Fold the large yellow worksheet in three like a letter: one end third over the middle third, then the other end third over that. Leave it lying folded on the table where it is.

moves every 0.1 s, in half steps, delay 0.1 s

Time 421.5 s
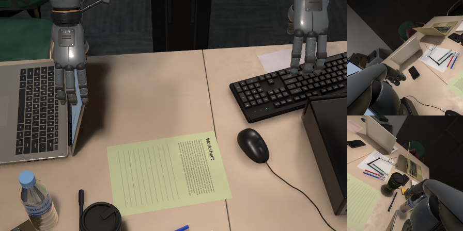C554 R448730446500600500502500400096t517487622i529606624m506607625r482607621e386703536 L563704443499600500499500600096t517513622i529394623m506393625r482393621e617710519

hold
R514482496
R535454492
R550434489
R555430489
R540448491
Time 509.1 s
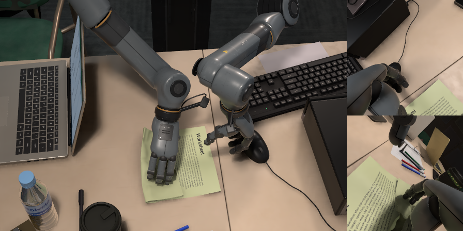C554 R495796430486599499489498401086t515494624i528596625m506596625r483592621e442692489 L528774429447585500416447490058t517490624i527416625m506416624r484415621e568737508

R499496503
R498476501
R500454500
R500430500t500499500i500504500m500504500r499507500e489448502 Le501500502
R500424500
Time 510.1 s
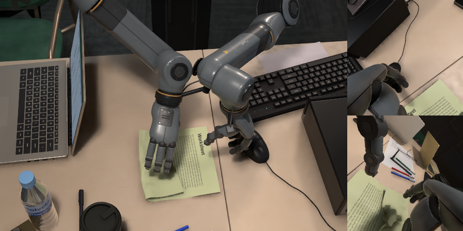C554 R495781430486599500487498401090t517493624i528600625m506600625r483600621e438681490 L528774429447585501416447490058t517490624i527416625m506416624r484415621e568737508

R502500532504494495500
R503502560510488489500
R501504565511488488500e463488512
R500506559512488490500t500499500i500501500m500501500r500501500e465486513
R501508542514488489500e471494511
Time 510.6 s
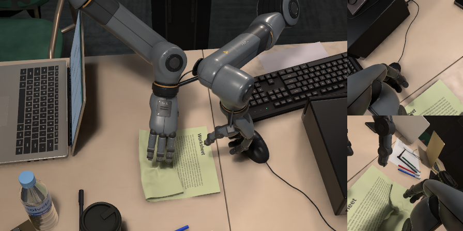C554 R495781440491600504494504400090t517493624i528600625m506600625r483600621e432679492 L528774429447585501416447490058t517490624i527416625m506416624r484415621e568737508

R501512528512488490500e473498510
R499516513507492493500e486508504
R499520506e497512499
R500524500e505514497
R502530499
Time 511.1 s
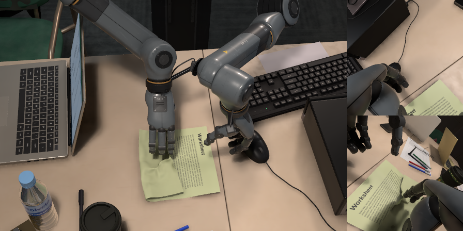C554 R495785447498599512502512401092t517493624i529601625m506601625r483601621e427680493 L528774429447585500416447490058t517490624i527416625m506416624r484415621e568737508

R500536500
R498540501
R498536501
R498526501
R498516501i500499499
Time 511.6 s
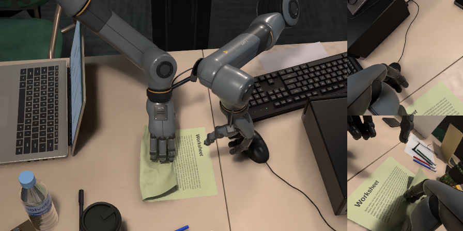C554 R496794446498599511503512401092t517492624i529601625m506601625r483601621e429687492 L528774429447585500416447490058t517490624i527416625m506416624r484415621e568737508

hold
hold
hold
hold
R499476503
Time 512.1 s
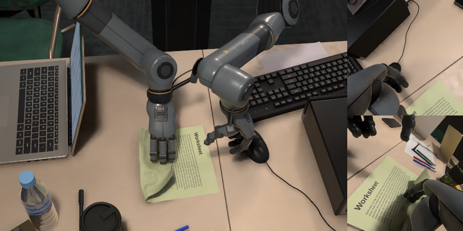C554 R496795446498599510502510401092t517493624i529601624m506600624r483601621e429688492 L528774429447585500416447490058t517490624i527416625m506416624r484415621e568737508

R499444503e493450504
R500430500i500500501
R501440502t500498500i500501501m500501500r500502500
R503462498497502502500i500502501
R505480492493502504500t500498500i500502500m500503500r500503500
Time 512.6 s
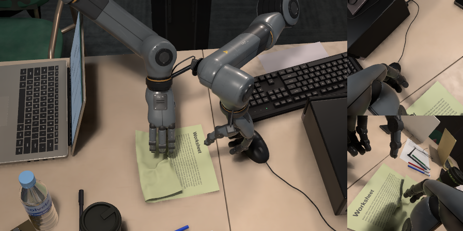C554 R496782447498599511502511401094t516491623i529602625m506602625r482602621e427678494 L528774429447585501416447490058t517490624i527416625m506416624r484415621e568737508

R510490482491502508500t500498500i500502500m500503500
R513492473488504510500t500497499i500503499m500503500r500503500
R520494464487504509500t500497499i500503499m500503500r500503500
R520498464488504508500e539506487
R513500475492502505500
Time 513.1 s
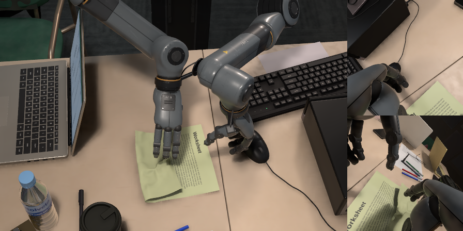C554 R499779440491600501499501400096t516488622i529605624m506606625r482607621e432678492 L528774429447585500416447490058t517490624i527416625m506416624r484415621e568737508

hold
hold
hold
hold
R504514491500494500500 L496518500e507500500
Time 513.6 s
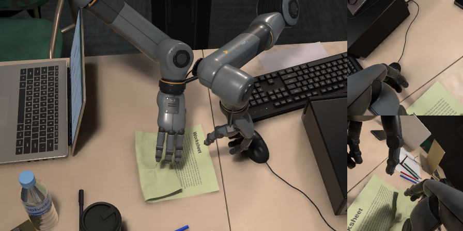C554 R500779437489599499498498400096t516487622i529606623m506607625r482607621e436679491 L528774429447585500416447490058t517490624i527416625m506416624r484415621e568737508

R504526481500488500500 L491536501e512498500
R503534482500484500500 L491542501e507502503
R503534486500486500500 L493538500e499504506
R501536494500492500500 L494536502
R500538500 L494532502
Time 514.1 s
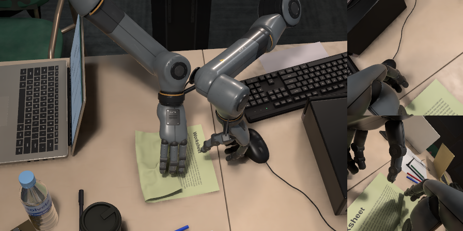C554 R501787434489599498509499400096t516487622i529606623m506607625r482607621e437683490 L526783429447585501416447490058t517490624i527416625m506416624r484415621e569737509

R501536502 L495530503
R500532500 L497526502
R500526500 L500522500
R500520500 L499520498e506496498
R499514503 L500516500e511494495
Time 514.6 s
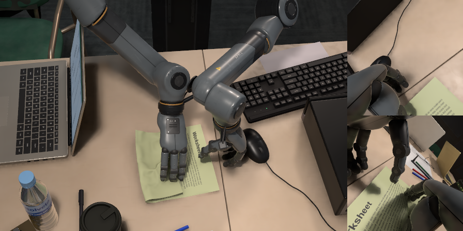C554 R501795434489599498509499400096t516487622i529606623m506607625r482607621e439691490 L525790429447585501416447490058t517490624i527416625m506416624r484415621e568739510

R498510501 L500510500e510494496
hold
Rt501500500
hold
R500504500 Li500497500
L498506501
R500506500
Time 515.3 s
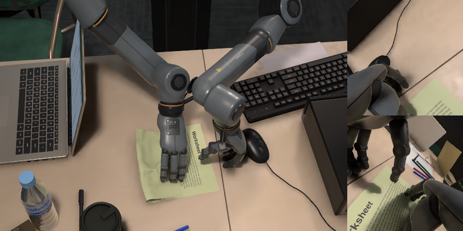C554 R501797434489599497509498400096t516487622i529606623m506607625r482607621e439692490 L525791429447585500415448490057t517490624i527417624m506416624r484415621e569737509

R501508497500502500500t501500500 L498504501i500497500
R503508493500506500500 Li500496500
R508508490502510499500 L497504499
R510508486502512499500t502502501e526504496 Li500497501
R509508485502512499500t502503501i500499500r500499500e526504496 L499502498i500497501
R505508490500510500500t502504501e519506497
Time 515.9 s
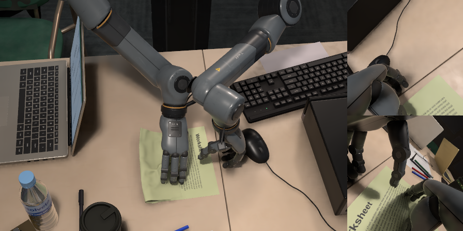C554 R503797431490599497502498400096t517486621i529606623m506606625r482607621e443693489 L525791429447585500415447491058t517490624i527416625m506416624r484415621e569737509

R503506493500508500500t501506502i500498501m500498500r500497500e509508499
Rt500508503i499495502m500499500r501493500
Rt500511504i499492502m500498500r501493500
Rt501515504i499491502m500497500 L500504500
R500506500t501516504i499492502m500497501 Li500497499
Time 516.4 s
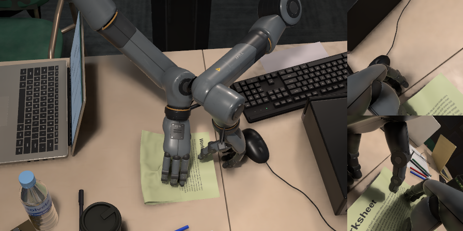C554 R503796430490599498497498400096t516489622i529602625m506605625r483600621e444694489 L525791429447585500415447490058t517490624i527416625m506416624r484415621e569737508

Rt501513503r500499500
Rt501508502i500496500m500498500r500498500 Li500498499
Rt502505501i500498500m500499500 Li500498500
hold
Rt502503501m500501500 L499502498
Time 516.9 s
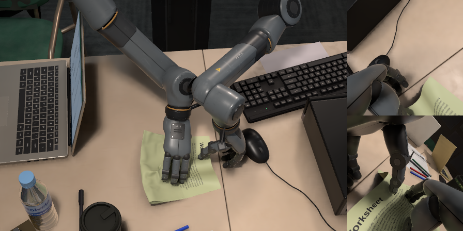C554 R504796430490599498497498400087t515496624i528596626m506602625r483597621e444693489 L525791429447585500416447491058t517490624i527416624m506416624r484415621e569738509

R497508499500502500500t502502501i500500499r500499500 L495500496499498510500
Rt502501500i500501499 L490498495499498517500
Rt501500500 L488498496500500519500i500499500
Rr500499500 L482498497499500517500
L479500497499500513500i500501500
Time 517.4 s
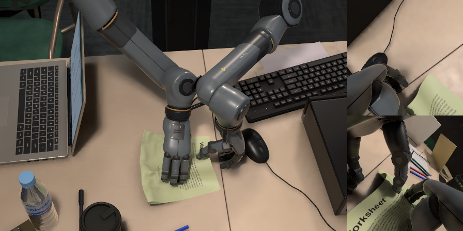C554 R503796430490599499496498400089t515495624i528598625m506603625r483596621e444693489 L523790429439579499421440490059t517490624i527414624m506416624r484415621e570739510

L472504497499500510500
R500508500t502500500 L470506498498500508500i499507501
R497508499 L467508497498502508500i499510501
R497508499500500500500 L467510497i499513501
R496508498 L470512498501504509500i498517501
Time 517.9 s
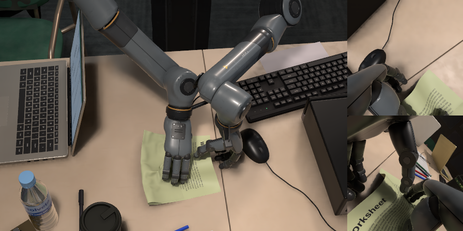C554 R504796431489599498497498400090t515494624i528598625m506603625r483596621e444694489 L521789429436577497424436489064t517490624i528405624m506416624r484415621e569739510

R496508498r500499500 Li498519501
Li498521501
Li498523501
L475512497t500499500i499512502m500501500r500501500
R496508498 L486508497498506511500t500497500i499509502r500503500
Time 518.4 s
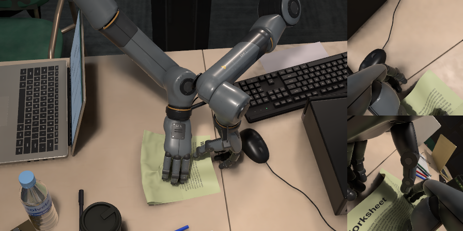C554 R504796431489599499497498400090t516494624i528598625m506603625r483595621e444694489 L521789429437577497423437489063t517490624i528405624m506416624r484416621e569739510

L501504497t500494500i499509501m500502500
L504504495498504511500i499509501
L501504494498502511500
L492504495496502509500
R498508501 L485508495496502509500t500497500i499509501m500503500r500501500
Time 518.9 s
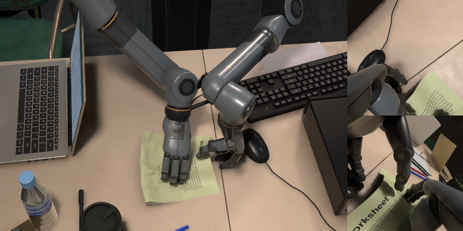C554 R503796430490599499496498400091t517493623i528598625m506603625r483595621e444694489 L522789429434575497426434490056t517485624i528407624m506418624r484418621e571740511

R498508501 L481510496t500495499i499510500
L473512496m500503499r500501500
R499508498 L466512495t501494499i499512500m500503499r500501500
R496508498 L461512494t501494499i499514501m500503500
Lt500507501i498516501m500499501
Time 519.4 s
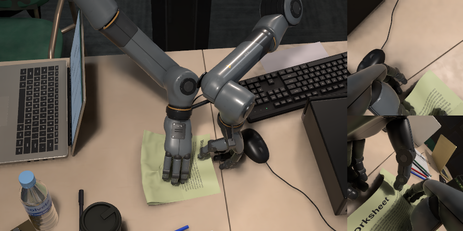C554 R504796431489599498497498400090t516494624i528598625m506603625r483595621e444694489 L521789429434575496426434490048t517478623i528405623m506422624r484419621e571740511

L466514495i498520501
Li498523501
Li498525500m500499500
L471514495t500502500i499513502m500499500
L488512496499506510500i499514501
L506510498499506506500i499509501m500499500r500499500e519502504
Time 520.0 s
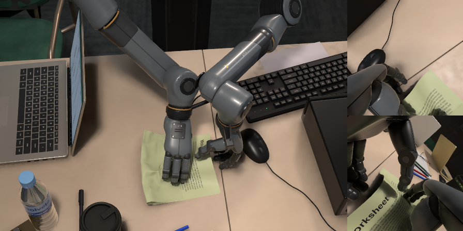C554 R504796431489599498497498400090t516494624i528598625m506603625r483595621e444694489 L521789428435576495425435490057t517486624i528406624m506420625r484419621e570740511

L515508498501506502500i499512501
L516500499500504500500i499507501
L512492500500502500500t500499500i500501500m500501500r500502500
L507488500t500495500i500500499r500501500
L494492499499500503500t500501500i500501500m500499500r500499500
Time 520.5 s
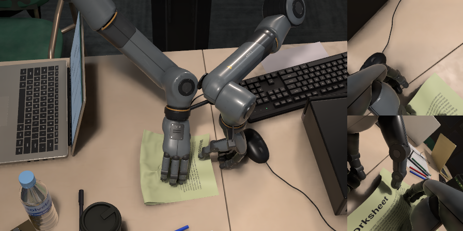C554 R503796430490599499496498400092t517492623i528598625m506603625r483595621e444694489 L524789429436577498423436492053t517487624i527416625m506419625r484419621e573740511

L487502499500500504500i500504500m500499500r500499500
L483508496500500504500
L483510496499500506500t500501500
L482510497i500501500
L482510497r500501500
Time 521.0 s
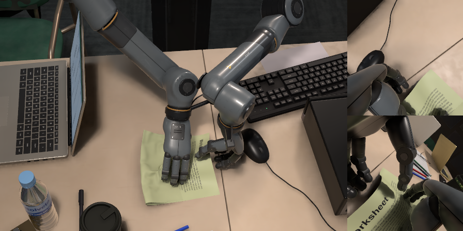C554 R504796430490599499497498400092t516492623i528598625m506603625r483595621e444694489 L521789428433575497426433492052t517487624i527419625m506419625r484419621e572740511

L479506497t500496500i500502500m500501500
L479502497t500500499i500501500m500501500
L487500499
Lt500501500
L500502500
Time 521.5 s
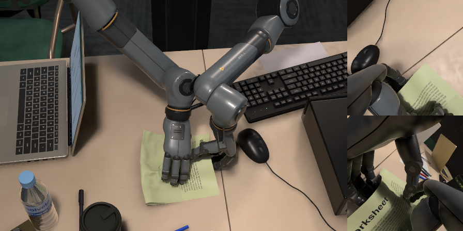C554 R504796430490599499497498400092t516492623i528598625m506603625r483595621e444694489 L517790428433574497426433492050t517486623i527420625m506420625r484420621e568739510

hold
hold
hold
L499502498
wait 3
Ri500501500r500501500
R498504501t501501500i500502500r500504500 Lt500499500r500501500
R498500501t501496499i500504500m500504500r499510500 Lt500495500i500503500m500501500
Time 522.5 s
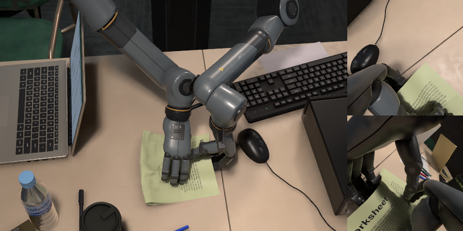C554 R503796430490599499497498400092t516492623i528599624m506603625r483595621e444694489 L516790428433574497426433492050t517486624i527420625m506420625r484420621e568739510

R496490500t501495499i500505500r499507500 Lt500498500i500502500m500502500r500502500
R493470500t500495499i501505499r499506500 Lt500498500m500501500r500503500
R490450499r500504500e484458501 L501500502502500499500t500494499i500504499m500503499r501507500
R486446500 Lt500497500i500504500m500504500r500504500e505496497
R484454501 L502502503t500497500i500502500m500501500r500504500
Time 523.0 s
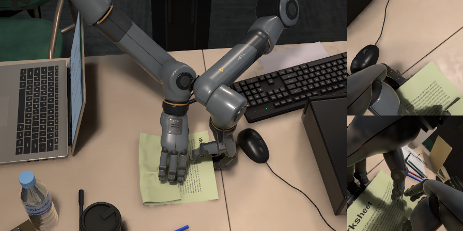C554 R501788430490599498497498400096t517487622i529606623m506607625r482607621e440686489 L516790428433574498426433491039t517480623i526425624m506424624r485426621e569739510

R484468512503496498500 Lt500500501m500501500
R482480528506494494500 L502504503501500502500t500496500i500504500m500505500r500503500
R479488553507494493500 L500502504t500497500m500505500
R481492578508494495500e450480518 L502502506503500501500i500504500m500504500r500502500
R483494596508494495500e449478521 Lt500496499i500501500m500499500r500504500
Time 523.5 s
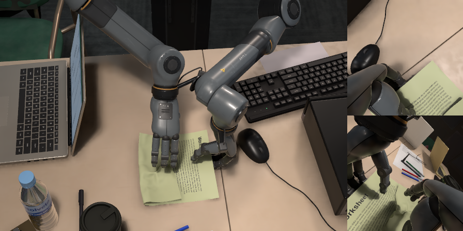C554 R497782439493600502501502400096t517487622i529606623m506607625r482607621e432681492 L517791429433574498426433491032t517477624i526429624m506428624r485429621e569739510

R482496606506494494500e448480523 Lt500499500i500501500m500501500r500501500
R484498598506494494500 Lt500497500i500501500r500504500
R486500582505494497500 L500500500t500493499i500504500m500503500
R491502549504498500500 Lt500501500i500500501m500501500r500498500
R499502517 Li500499500
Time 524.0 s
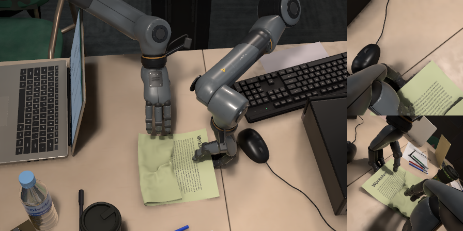C554 R492781463498600506506506400096t517487622i529606623m506607625r482607621e419678497 L517791429433574499426433490024t517472623i525432625m506430624r486434621e569739510

hold
hold
hold
hold
hold
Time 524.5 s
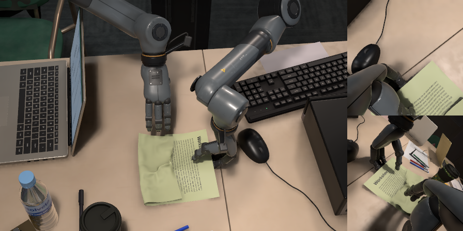C554 R492781464498600507506507400096t517487622i529606623m506607625r482607621e419678498 L517791429433574499426433490029t517476623i526430624m506430624r485430621e569739510

L501498502
hold
hold
hold
hold
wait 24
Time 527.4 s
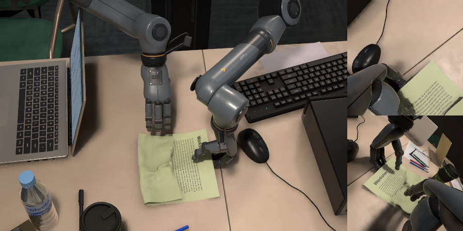C554 R492781464497600507506507400096t517487622i529606623m506607625r482607621e419678498 L517791429433574499426433490029t517476623i526430624m506430624r485430621e569739510

hold
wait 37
L501500502498500494500t500499500i500501500m500501500r500502500
L502500503498500489500t500498500m500501500r500505500
L502500503499500487500t500493499i500503500m500501500
L502500503499500487500t500496500i500504500m500504500r500504500
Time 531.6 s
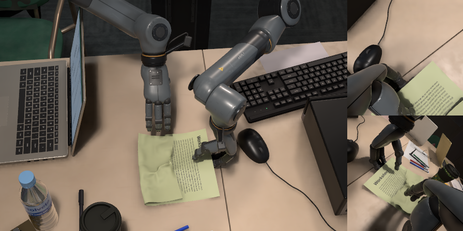C554 R492781464497600507506507400096t517487622i529606623m506607625r482607621e419678498 L518791429436577498424436491028t517475623i526431624m506431624r486432621e569739510

L502502503500500488500t500497500i500504500m500504500r500504500
L501500502500500488500t500498500i500504500m500504500r500505500
L499500503499500487500t500497500i500504500m500505500r500505500
L498498501499500487500i500504500r500505500
L500498500500500486500t500497500i500504500m500505500r500504500
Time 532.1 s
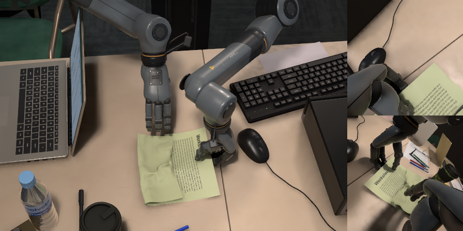C554 R492781464497600507506507400096t517487622i529606623m506607625r482607621e419678498 L518792430447584498416447492015t517469623i525437625m506437624r486440621e567738509

L500500500500500488500t500497500i500504500m500505500r500505500e495490489
L498500501499500491500t500497500i500505500m500505500r500506500
L501500502500502493500t500497500i500505500m500505500r501506500e502490492
Lt500497500i500505500m500505500r501506500
L503498501501500497500t500496500i500505500m500505500r500505500
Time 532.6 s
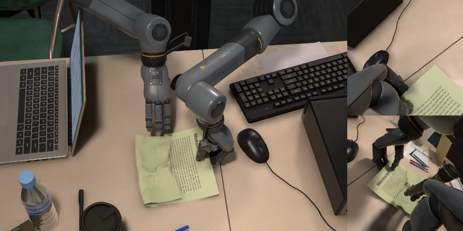C554 R492781464497600507506507400096t517487622i529606623m506607625r482607621e419678498 L519792430454589498411454492004t517465623i524444625m506445625r487448621e566735507

L510486501500500496500t500496500i499505500m500505500e514494496
R500502500 L523476502497500492500t500496500i499506499m500505500e526492496
R506504501 L533474503497500492500t500495500m500504500
R510508501 L535478504500500493500t500494500
R513512501 L535484504500500493500t500495499m500502499
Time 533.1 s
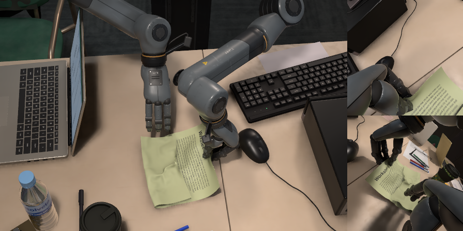C554 R493782464497600507506507400096t517487622i529606623m506607625r482607621e419679497 L523788431459591497409459493000t517463624i524449625m506450625r487452621e570734506

R513514501 L534488502500500493500t501490497i499507498m500505498
R513512501 L530494502501500494500t502485494i499510496m500506496
R510508501 L521498503502500496500t502483494i499511496m500507497
R506504501 L511500502501500497500m500506497
hold
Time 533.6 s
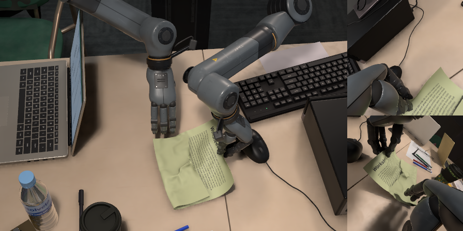C554 R496785464497600507506507400096t517487622i529606623m506607625r482607621e422682496 L532785431464593497407464492000t516462624i524449625m506451625r487452621e575734507

L500500500
hold
hold
R500500500
hold
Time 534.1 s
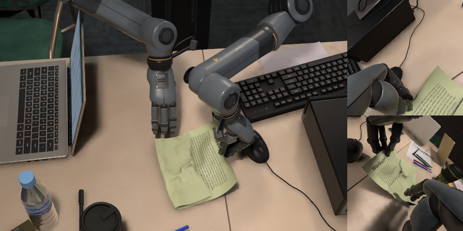C554 R496785464497600507506507400096t517487622i529606623m506607625r482607621e422682496 L532785431464593497407464492000t516462624i524450625m506451626r487452621e575734507

hold
hold
hold
hold
hold
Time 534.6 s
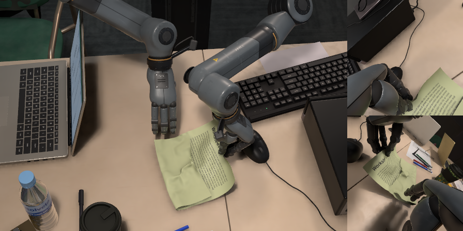C554 R496785464497600507506507400096t517487622i529606623m506607625r482607621e422682496 L532785431464593497407464492000t516462624i524450625m506451626r487452621e575734507

hold
hold
hold
hold
hold
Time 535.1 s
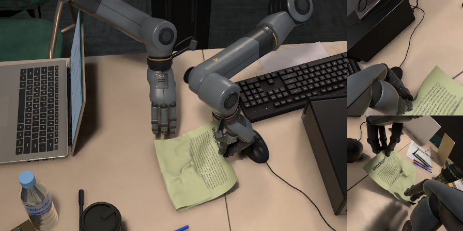C554 R496785464497600507506507400096t517487622i529606623m506607625r482607621e422682496 L532785431464593497407464492000t516462624i524450625m506451626r487452621e575734507

hold
hold
hold
hold
hold
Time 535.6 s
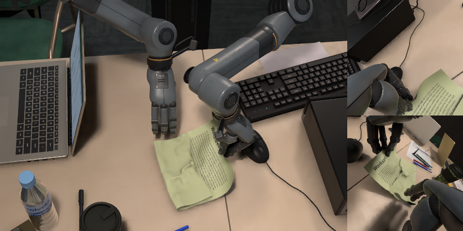C554 R496785464497600507506507400096t517487622i529606623m506607625r482607621e422682496 L532785431464593497407464492000t516462624i524450625m506451626r487452621e575734507

hold
hold
hold
hold
hold
